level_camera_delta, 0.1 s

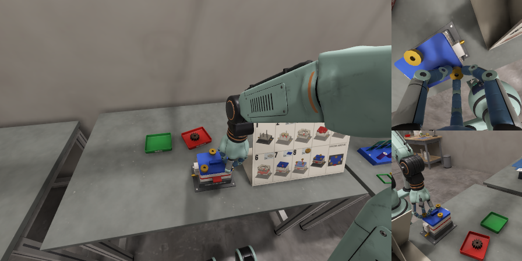R 122 493 324, 0 100 -1, 63 0 -77, 20, tips 0 -18 146, 16 10 146, -16 9 146. Base. Camera 619, 0 70 71, 100 0 0

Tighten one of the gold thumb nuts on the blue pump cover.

R500499500500498500485t500514493i484490491m516488490 B500500500
